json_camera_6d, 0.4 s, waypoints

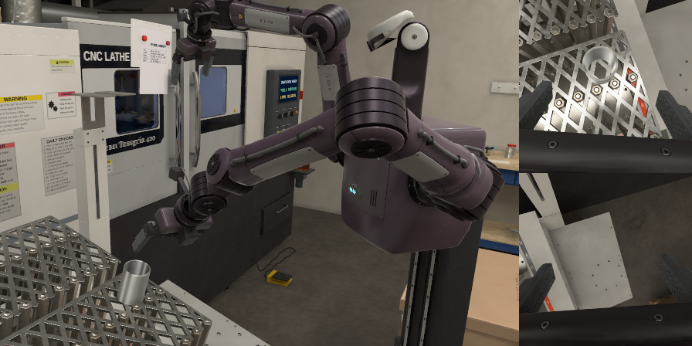R -206 -291 1367, -27 71 65, 67 -35 65, 110. L -209 150 991, -55 55 64, 75 -2 66, 110. Camera 1656, 4 -97 -25
{"right": {"position": [-0.206, -0.291, 1.367], "rotation": [-0.692, -0.614, 0.380, 0.670, -0.350, 0.654], "gripper": 0.110}, "left": {"position": [-0.209, 0.150, 0.991], "rotation": [-0.373, -0.838, 0.399, 0.750, -0.019, 0.661], "gripper": 0.110}}

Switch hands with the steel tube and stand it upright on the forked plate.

{"right": {"position": [-0.215, -0.275, 1.369], "rotation": [-0.756, -0.604, 0.253, 0.558, -0.392, 0.731], "gripper": 0.110}, "left": {"position": [-0.234, 0.190, 1.012], "rotation": [-0.393, -0.844, 0.366, 0.721, -0.036, 0.691], "gripper": 0.110}}
